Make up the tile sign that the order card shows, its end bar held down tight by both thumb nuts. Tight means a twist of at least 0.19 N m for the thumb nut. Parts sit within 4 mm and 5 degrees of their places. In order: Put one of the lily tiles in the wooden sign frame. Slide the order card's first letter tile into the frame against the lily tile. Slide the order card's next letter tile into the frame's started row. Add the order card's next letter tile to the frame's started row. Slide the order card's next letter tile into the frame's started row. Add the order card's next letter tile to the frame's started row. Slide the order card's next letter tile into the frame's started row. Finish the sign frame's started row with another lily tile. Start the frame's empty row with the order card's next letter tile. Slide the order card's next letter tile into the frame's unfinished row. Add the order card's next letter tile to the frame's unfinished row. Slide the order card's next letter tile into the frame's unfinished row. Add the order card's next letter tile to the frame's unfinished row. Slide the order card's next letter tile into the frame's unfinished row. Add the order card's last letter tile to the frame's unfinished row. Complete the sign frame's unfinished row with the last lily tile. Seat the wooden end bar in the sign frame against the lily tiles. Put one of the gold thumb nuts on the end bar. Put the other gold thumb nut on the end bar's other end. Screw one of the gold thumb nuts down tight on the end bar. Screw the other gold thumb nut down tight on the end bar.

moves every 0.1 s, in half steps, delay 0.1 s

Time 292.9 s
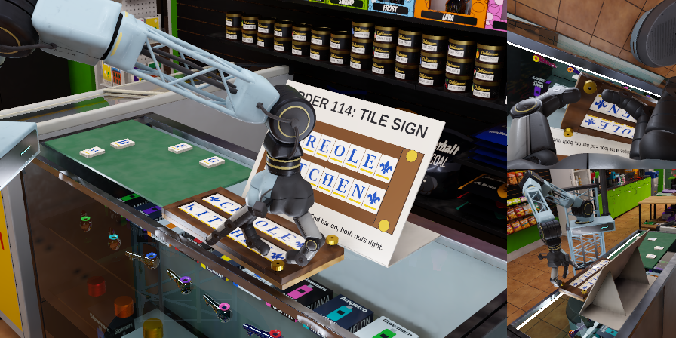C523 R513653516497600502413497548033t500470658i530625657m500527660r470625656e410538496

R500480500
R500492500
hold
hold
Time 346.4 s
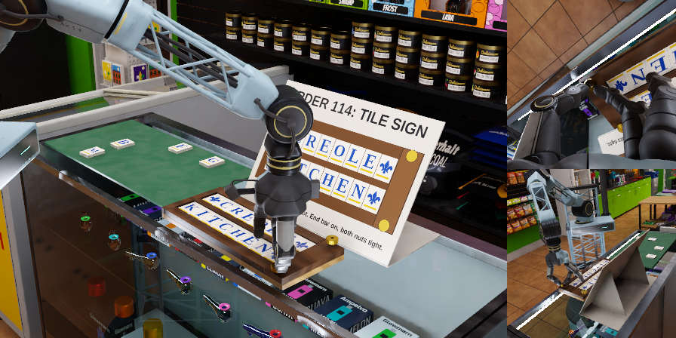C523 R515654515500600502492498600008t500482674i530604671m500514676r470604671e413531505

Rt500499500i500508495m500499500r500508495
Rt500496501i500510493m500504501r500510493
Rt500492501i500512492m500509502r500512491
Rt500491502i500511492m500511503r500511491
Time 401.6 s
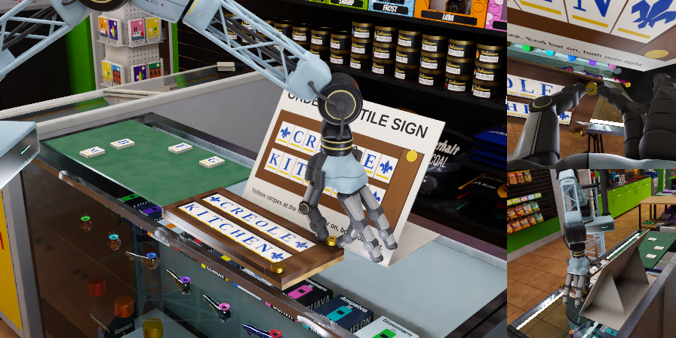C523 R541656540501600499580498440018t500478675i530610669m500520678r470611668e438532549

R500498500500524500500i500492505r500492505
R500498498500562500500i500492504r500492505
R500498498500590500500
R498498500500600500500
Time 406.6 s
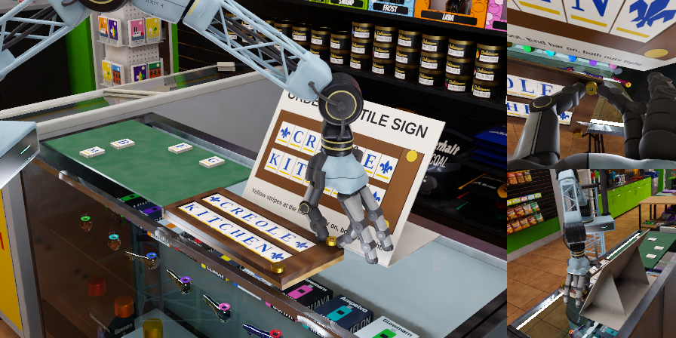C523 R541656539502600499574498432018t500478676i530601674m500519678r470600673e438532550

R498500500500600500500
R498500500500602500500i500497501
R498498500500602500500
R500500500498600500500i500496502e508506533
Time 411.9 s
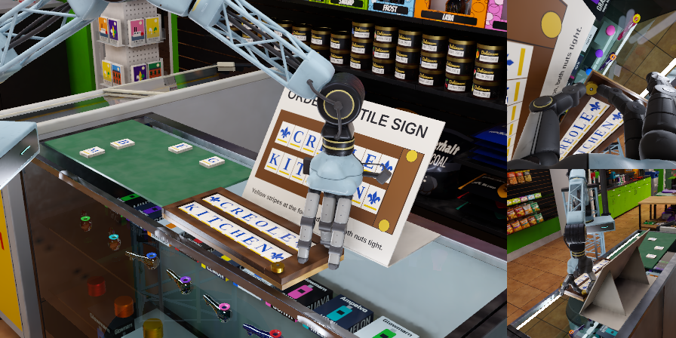C523 R541656540500600499455499411018t500478676i530602674m500519678r470595676e441533564

R498500500498602500500
R498500500500602502500
R498498500500600502500
R498498500500574500500t500505498m500494498
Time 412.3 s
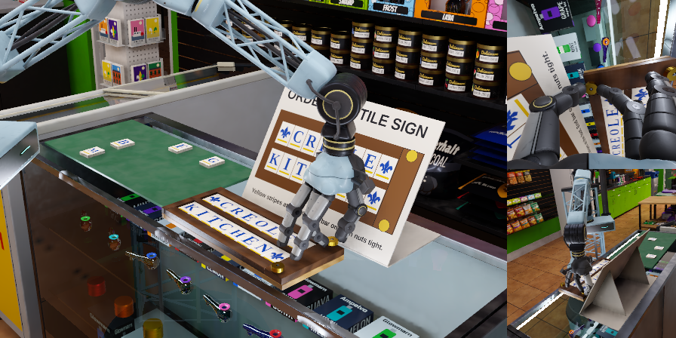C523 R541656540499600499408499462018t500478676i530600674m500519678r470594677e443535571

R498496500t500499500i500501500m500501500
R498494500500484500500
R498494498500438502500m500501500
R498494500500410500500t500499500i500499500m500501500
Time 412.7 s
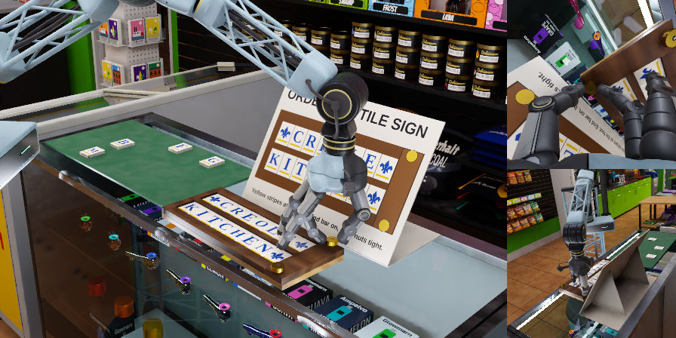C523 R541655540499600500401499490020t500476676i530601674m500520678r470594677e443535574

R500496500500400500500m500502500e490486461
R500498502500398500500t500496500m500504500
R500500500500398500500i500502499r500502499
R500500500500400500500t500498499i500513492r500516491
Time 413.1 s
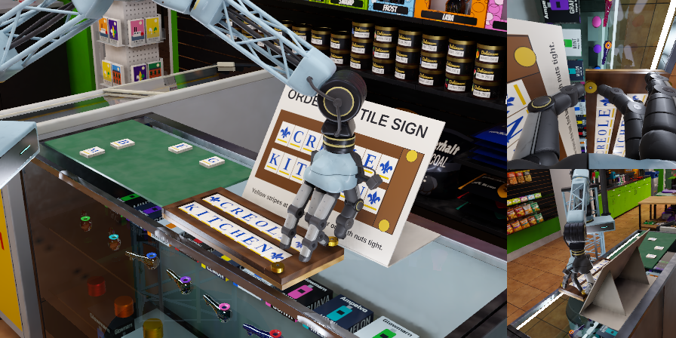C523 R541654539499600498428498430024t500475676i530600674m500522678r470594677e442533567

R500500500502400500500i500515490r500523487
R500500498502400500500i500514491m500501500r500522486
R500500498502400500500i500513490r500514489
R500498502500400500500i500510492r500505495
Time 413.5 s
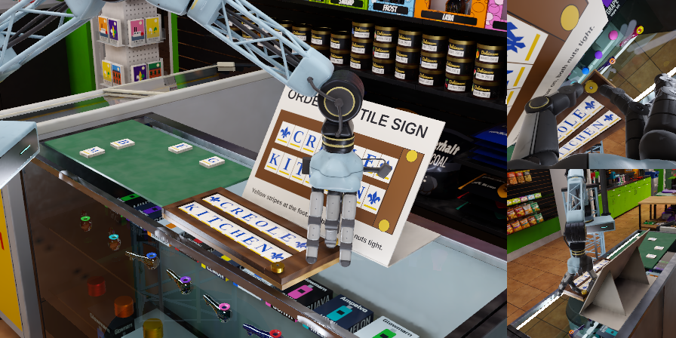C523 R541655539500600498491498400028t500473676i530614666m500524678r470616664e440532560

R500500502500400500500r500503497
R500504500500400500500
R500508500502402500500i500502498r500505496e493506453
R500506500502432500500i500501499e496506463
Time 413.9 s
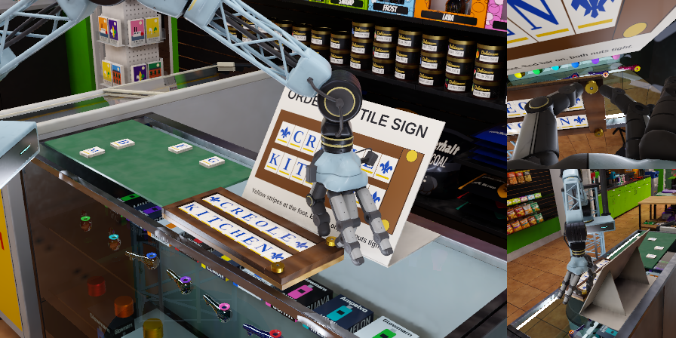C523 R541655540501600498558498418028t500473675i530624658m500525678r470615665e438532553

R500504500500470500500m500499500r500509492
Rt500504500m500496500
Rm500495500
Rm500495500
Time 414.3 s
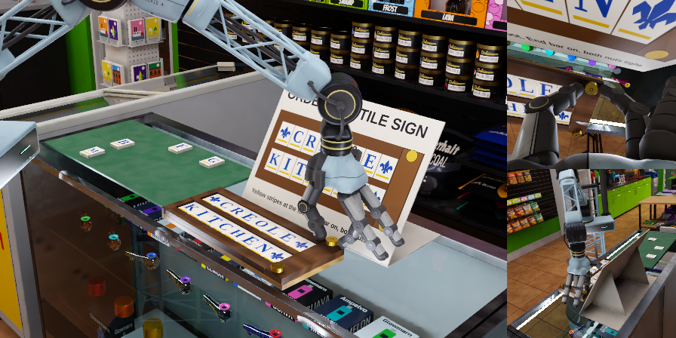C523 R541656540502600499580498440027t500473675i530624657m500524678r470621660e438532549

Rt500504500m500499500
Rt500504501m500501500
Rt500501500m500496499
Rt500503499i500496504m500490497r500501499
R500500498t500506497i500493506m500485495r500497503
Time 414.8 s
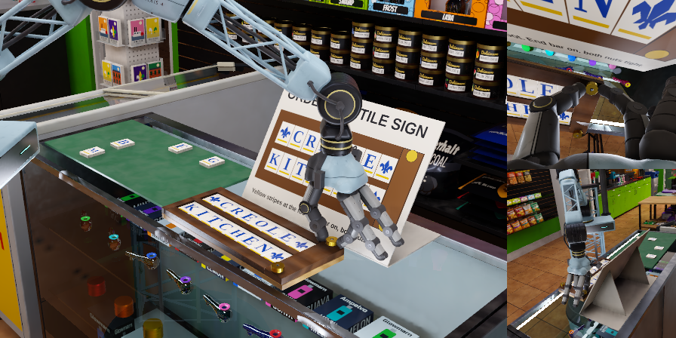C523 R541656540502600499580498440020t500477676i530624657m500521678r470621660e438532549

Rt500507497i500493506r500493505
Rt500508497i500492506m500486495r500492506
Ri500492506r500492506
Ri500492506r500492505
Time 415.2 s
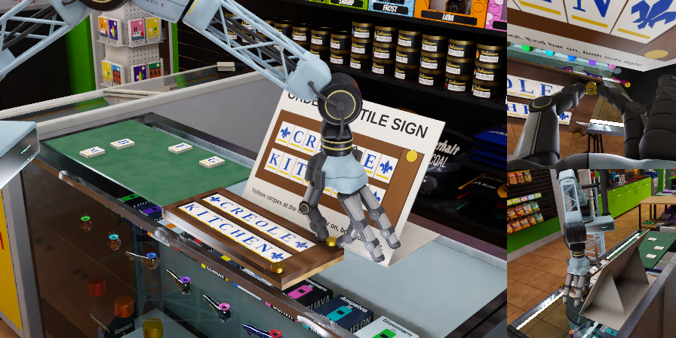C523 R541656540502600499580498440018t500478675i530615665m500519678r470613666e438532549

Ri500492505r500494504
R498500500500514500500i500492505
R498500500500550500500r500495503
R498500500500584500500i500494503r500496502
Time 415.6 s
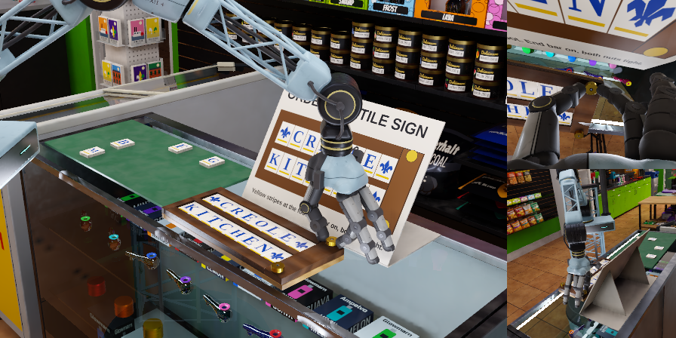C523 R541656540502600499575498434018t500478675i530606671m500519678r470607671e438532549

R498500500500600500500
R498498500500602500500i500495502r500497501
R498498500500600500500i500495502r500496502
R498500500500600500500i500495502r500496502
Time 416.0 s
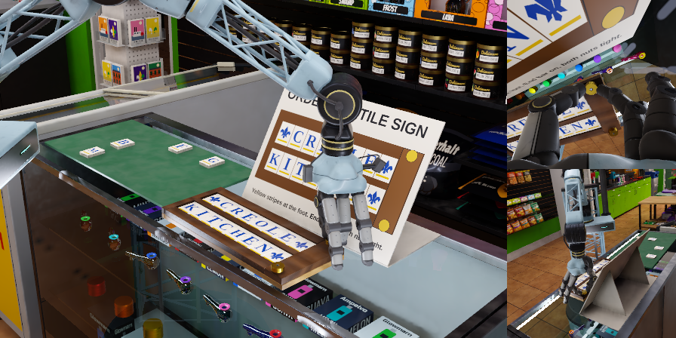C523 R541656539500600499517499401018t500478675i530599674m500519678r470601674e440532557

R498500500498602500500i500496502r500496502e508506533
R498500500498602502500
R498500500500600500500
R498500500500600500500r500498501
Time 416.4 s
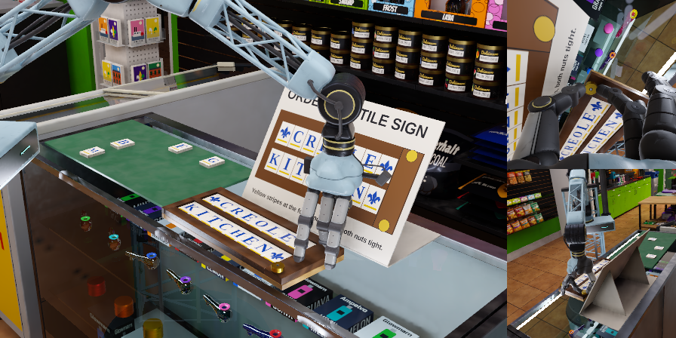C523 R541656539499600499448498414018t500477675i530595676m500519678r470597675e441533564

R498498500498600500500
R498500500498600502500
R500498502500600500500
R500498500500578500500t500504499m500494498
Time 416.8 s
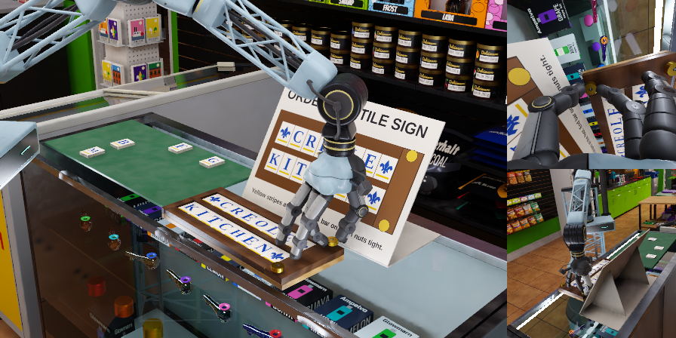C523 R541656540498600500405498468018t500477676i530595676m500518678r470596676e443535571

R500496500500540500500t500499500m500499500r500501500
R500496500498490500500m500501500
R500494500500442500500t500499500
R500494500500412500500t500499500m500501500r500499500
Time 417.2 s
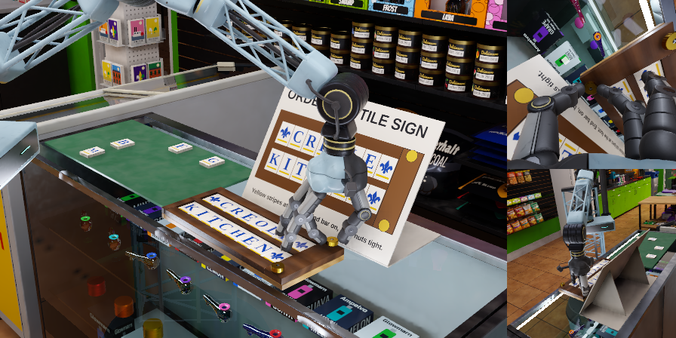C523 R541655540499600500401499485021t500476676i530595676m500520678r470597676e443536574

R500496498500400500500t500499500
R500498500500398500500t500497500m500504500
R500498500500398500500m500503500
R500498500500400500500t500499500i500514493m500504500r500513493e490490459
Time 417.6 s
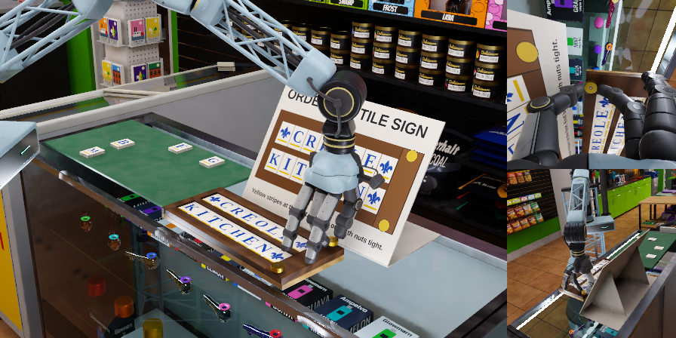C523 R541655540499600498433498425024t500474676i530595676m500522678r470596676e442534568

R500500500502400500500i500517491r500517490
R500500498502400500500i500517490r500522486
R500500500502400500500i500514490r500515489
R500500502500400500500i500512490r500511491
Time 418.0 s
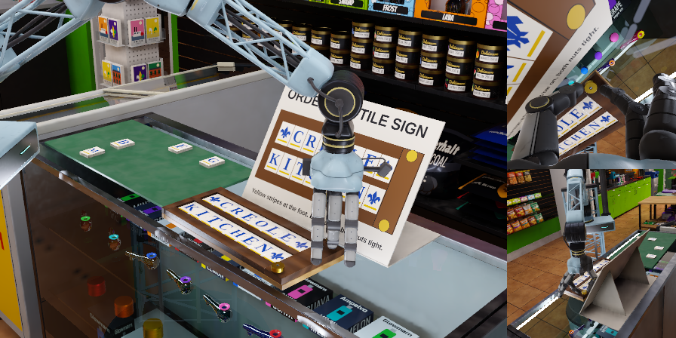C523 R541655539500600498498498400028t500473676i530612667m500525678r470616664e440532560

R498500500500400500500i500510492r500505495
R500504500500400500500
R500506500502402500500i500504497r500506494
R500506500502428500500
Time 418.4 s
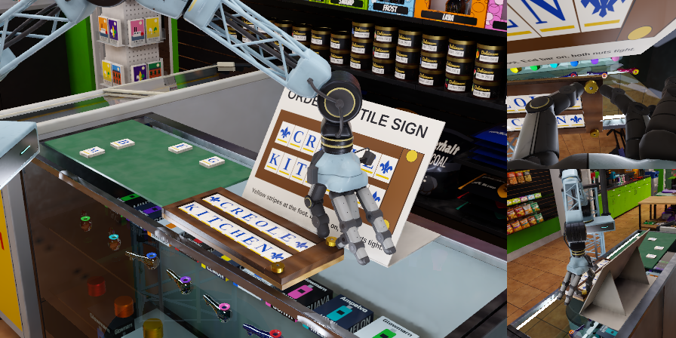C523 R541655540501600498564498423028t500473676i530624658m500525678r470618663e438532553

R500504498500466500500t500501500m500499500
Rt500504500m500495500
Rt500505500
Rt500505500m500494500
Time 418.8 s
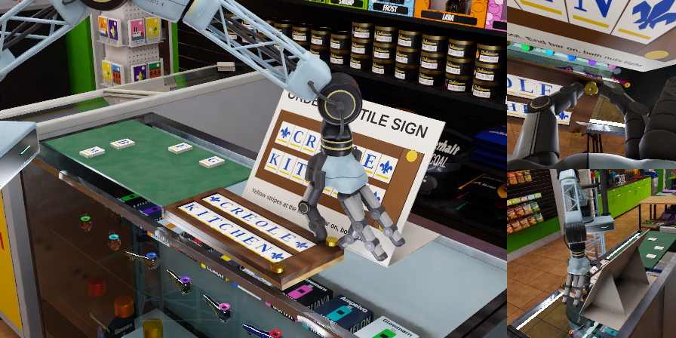C523 R541656540502600499580498440024t500475676i530625657m500522678r470619662e438532550

Rt500502500m500494500
Rt500502499m500496498
Rt500506498i500497503m500492497r500503497
Rt500509496i500492506m500487494r500499501
Ri500491508r500495504
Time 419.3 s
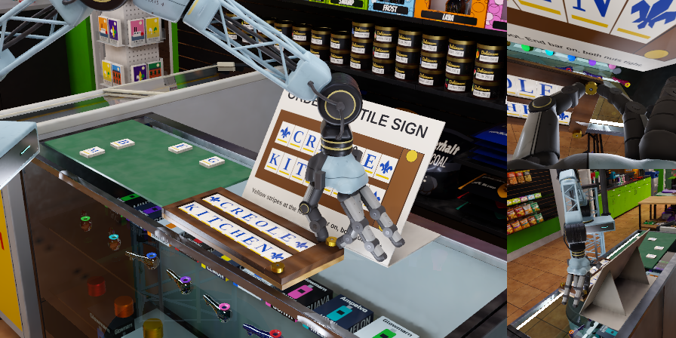C523 R541656539502600499580498440019t500477676i530623658m500519678r470618663e438532550

Rt500509497i500492506m500487495r500494504
Ri500492506r500494504
Ri500492506r500494504
Ri500492505r500492505
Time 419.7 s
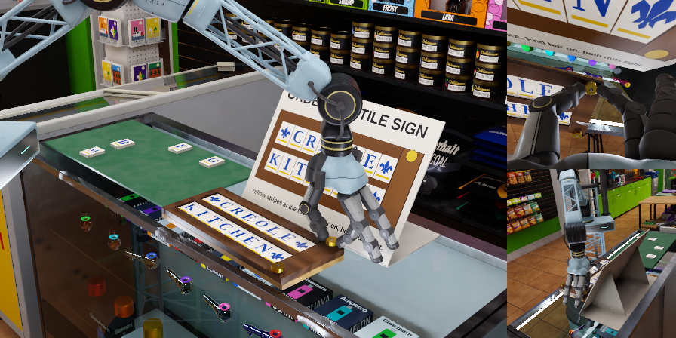C523 R541656539502600499580498440018t500478675i530613667m500519678r470611668e438532550

Ri500492505
R498500500500512500500
R498500500500546500500i500494503r500496502
R498498500500580500500e505500525
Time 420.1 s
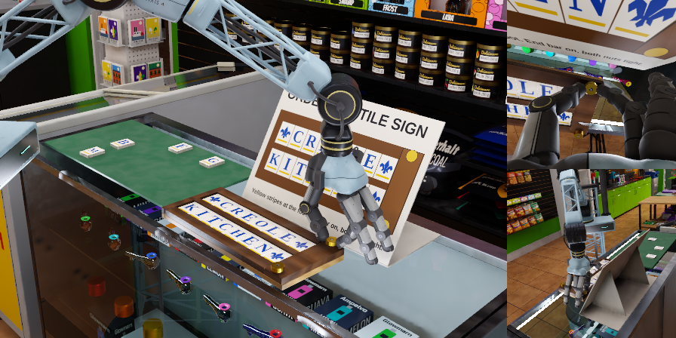C523 R541656539502600499576498435018t500478675i530604672m500519678r470604673e438532550

R498498500500598500500i500496502r500497502
R498498500500602500500i500496502r500497502
R498498500500602500500
R498500500500600500500i500497501r500500499
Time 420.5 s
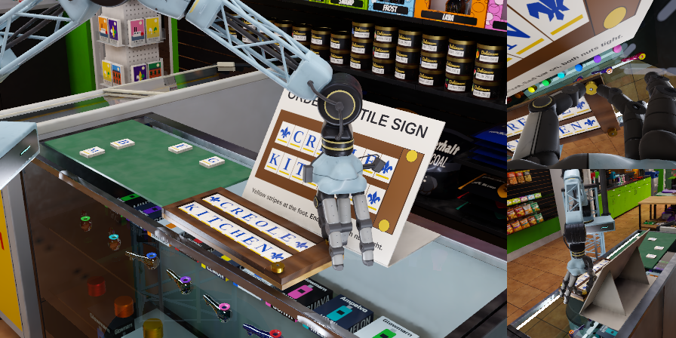C523 R541656539500600499518499402018t500478676i530599675m500519678r470600675e439532556

R498498500498600500500
R498498500498600502500i500497501r500500499
R498500500498600502500r500496502
R498500500500600500500
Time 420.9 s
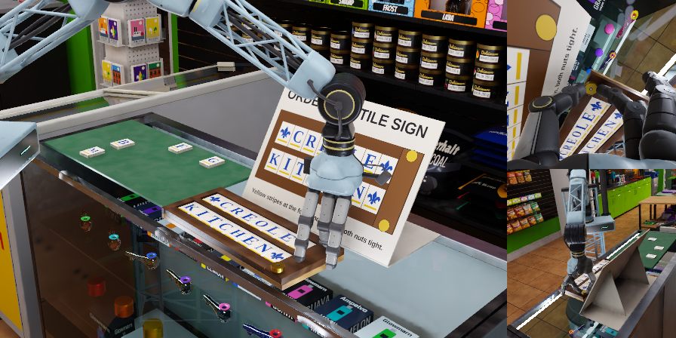C523 R541656540499600499450498413018t500478676i530595676m500519678r470599674e441533564

R498498500500600500500
R498498500500600500500e507506529
R498500500498600502500
R498498500498582500500t500505499m500493498
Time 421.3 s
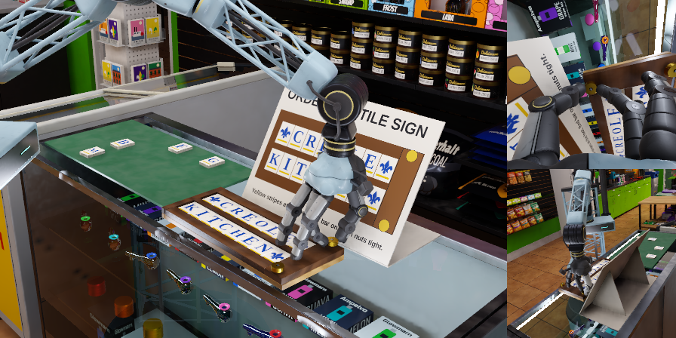C523 R541656540498600500406499466017t500477676i530595676m500518678r470596676e443535571

R500498500498544500500t500501500m500499500
R498494500500496500500t500499500m500501500
R500494500500446500500
R500494500500414500500t500499499m500501499
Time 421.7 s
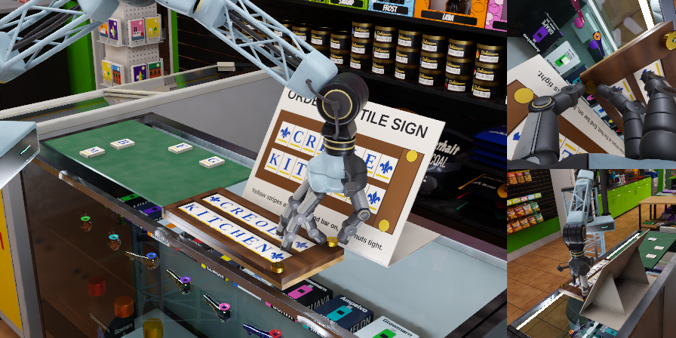C523 R541655540498600500402499479020t500476676i530595676m500519678r470595676e443535573

R500496500500400500500m500502500
R500498500500398500500t500496500m500504500
R500498498500400500500t500497500i500506497m500504500r500506497e490490459
R500498500502400500500t500498500i500516491m500504500r500517491
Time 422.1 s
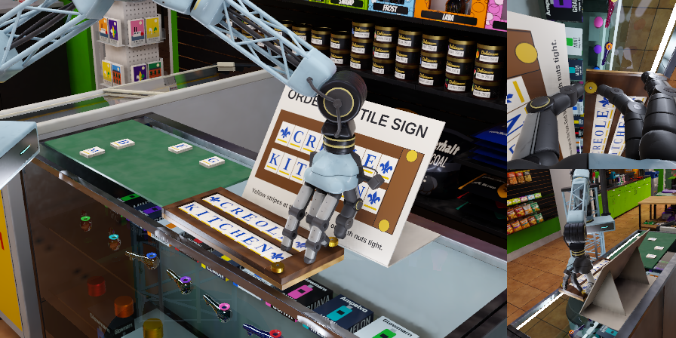C523 R541655540499600498432498426025t500474676i530595676m500522678r470596676e442534569

R500500498502400500500i500520488r500517490
R500502500502400500500i500519488r500515490
R500500502500400500500i500515489
R500498500500400500500r500508494
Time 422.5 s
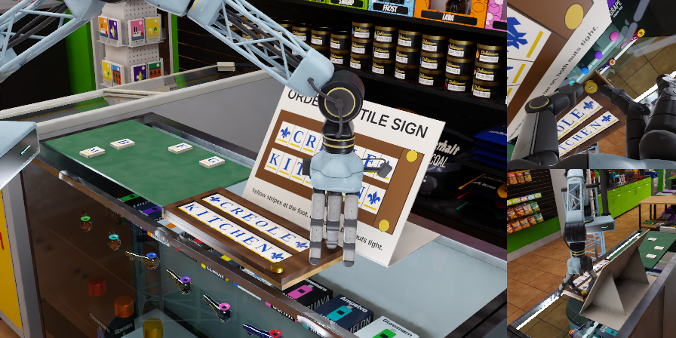C523 R541655540500600498496498400029t500473676i530616664m500525678r470611668e440532561

R500500500502400500500i500506495
R500504500502400500500
R500506500502400500500r500505496
R500506500500424500500r500505495
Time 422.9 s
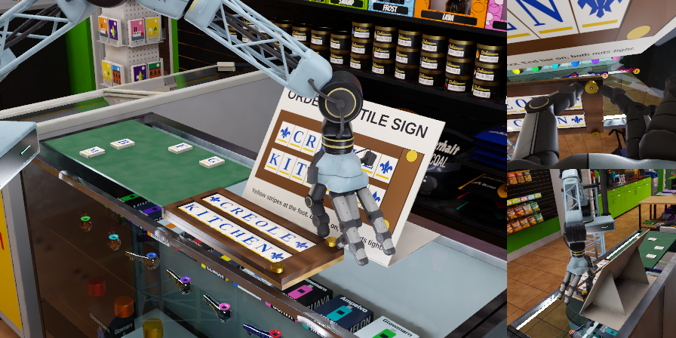C523 R541655539501600499562498422029t500473676i530624657m500525678r470618663e439532553

R500504500500462500500r500506495
Rt500504500m500497500
Rt500505500m500496500
hold
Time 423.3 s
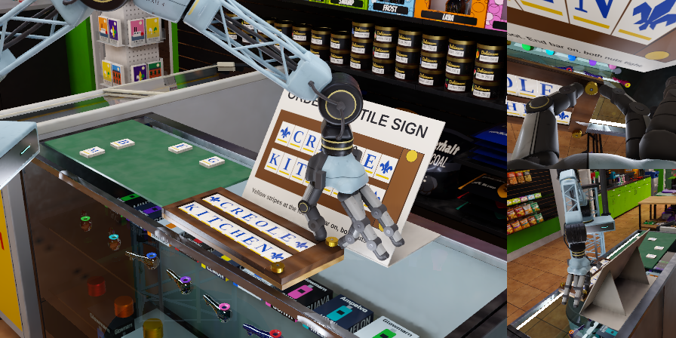C523 R541656540501600499580498440026t500474676i530624657m500524678r470622659e438532550

Rt500505500m500496500
Rt500502500m500496500
Rt500501500m500499500
Rt500504498i500498502m500495498r500500499
Rt500507497i500493506m500490496r500496503
Rt500509497i500493506m500488495r500492506
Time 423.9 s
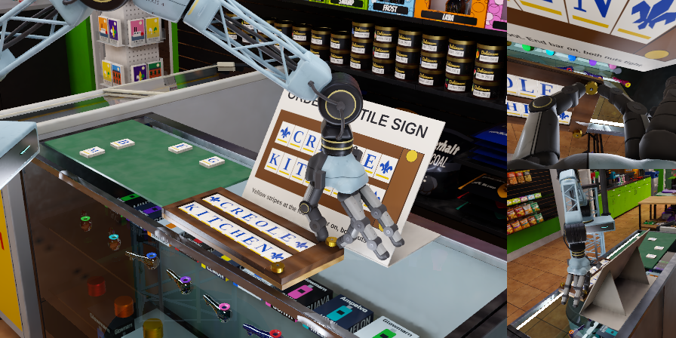C523 R541656540501600499580498440020t500477676i530624657m500521678r470623659e438532550

Rt500508497i500492506r500493506
Ri500492506m500488496r500495503
Ri500492506r500498502
Ri500492505r500497502
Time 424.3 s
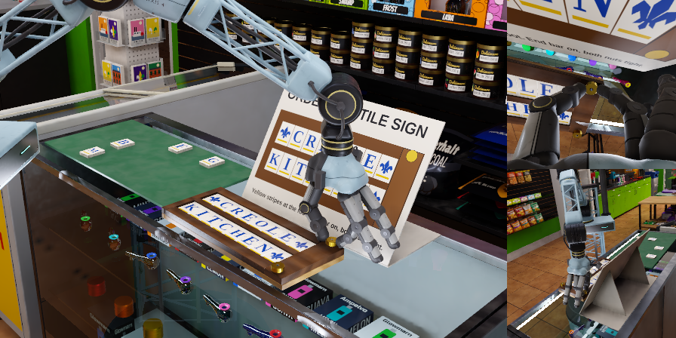C523 R541656540501600499580498440018t500478675i530615665m500520677r470611668e438533550

Ri500492505r500493504
Ri500492505r500494503
R500500500500510500500i500492505r500496502
R498500500500544500500i500493504r500495502
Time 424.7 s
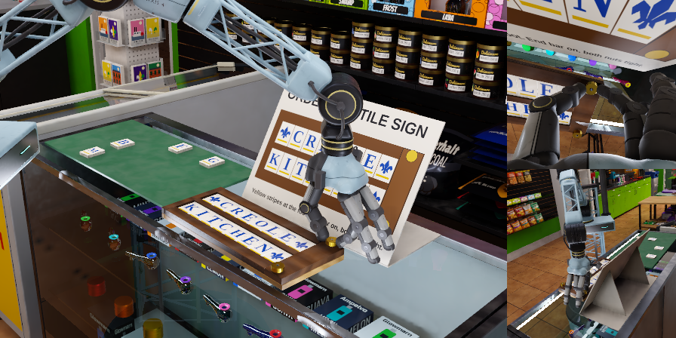C523 R541656540501600499580498440018t500478675i530605671m500520677r470604672e438533550

R498502498500578500500r500494503e504498523
R500500498500596500500
R498500498500600500500i500498501r500494502
R498500500498602500500
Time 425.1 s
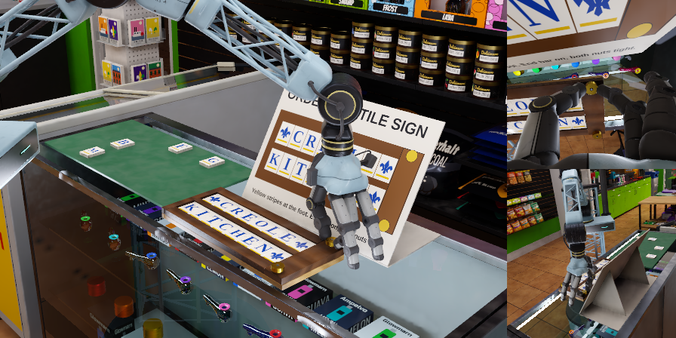C523 R541656539501600499546499411017t500478675i530599675m500519677r470599675e439532554

R498500500498602500500
R498500500498600500500
R498500500500600500500
R498500500500600500500
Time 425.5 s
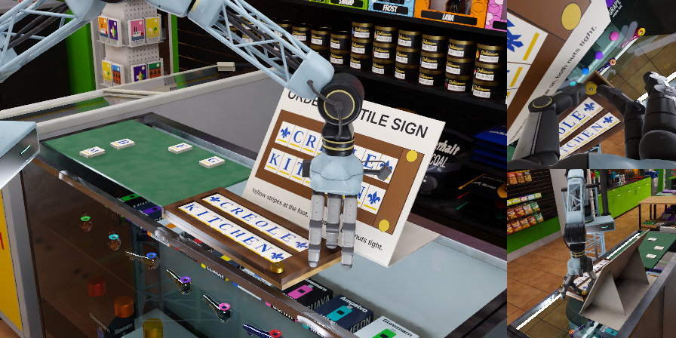C523 R541656539500600499476499403017t500478675i530598676m500519677r470594676e441533562

R498500500500600502500
R498500500498600502500e507510529
R498502500498600500500
R498500500498600500500
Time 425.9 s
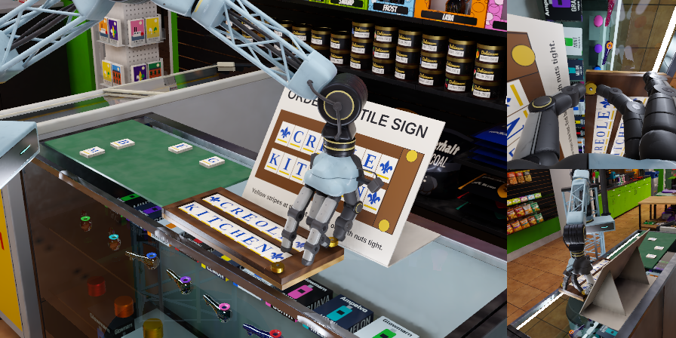C523 R541656540498600500419499442017t500478675i530598676m500518677r470594676e442535569

R498500500500586500500t500505498m500494498
R500498500500548502500t500501500m500499500
R500496498500500500500t500499500m500501500
R500496500500450500500m500501500
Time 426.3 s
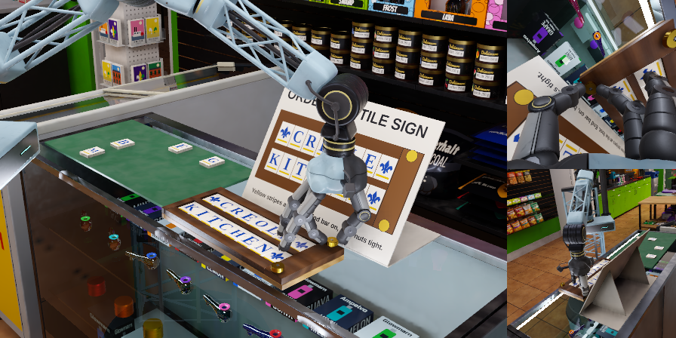C523 R541656540499600500400499494018t500477676i530598676m500518677r470594676e443536574

R498494500500416500500t500499500m500501500
R500494498500402500500m500501500
R500498500500398500500t500498500i500503498m500504500r500504498
R500500500500400500500
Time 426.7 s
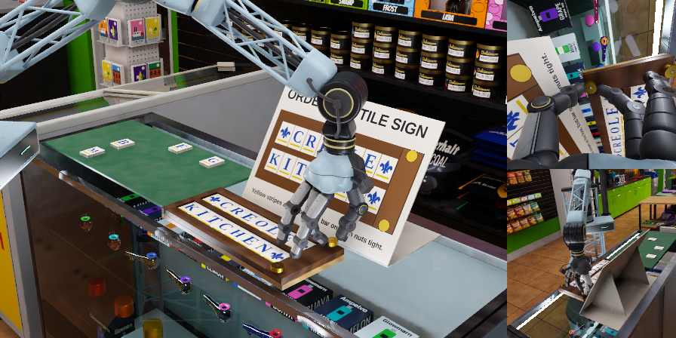C523 R541655539499600499414498449021t500475676i530598676m500520677r470594676e442534570

R500500500502400500500i500509495r500510496
R500498500502400500500t500499500i500515491m500502500r500514493
R500500500500400500500t500499500i500516490r500519488
R500500502500400500500i500515489r500517488
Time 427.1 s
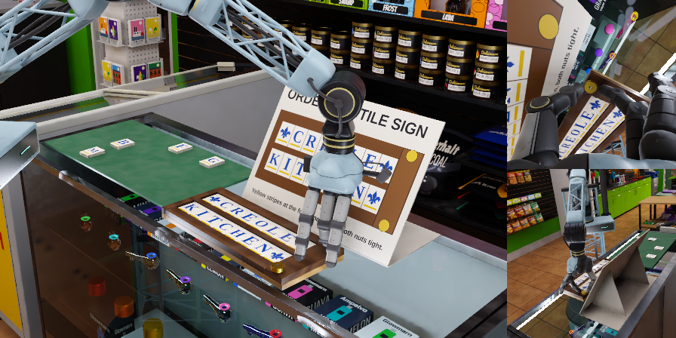C523 R541655539499600499468498405026t500474676i530606671m500523678r470604671e441533563

R500500500502400500500i500511491r500513491
R500500498502400500500i500508494m500501501r500508494e491498453
R500502500502400500500r500504497
R500506502502400500500r500502498
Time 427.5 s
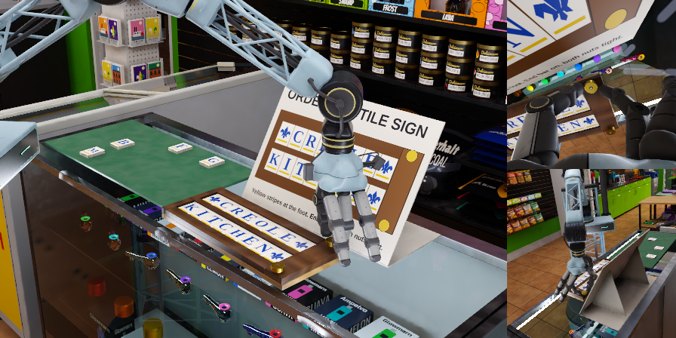C523 R541655539500600498538498407028t500473676i530622659m500524678r470623659e439532556

R500506502502420500500i500501499
R500506498500458500500
Rt500504500m500496500
Rt500505500m500494500
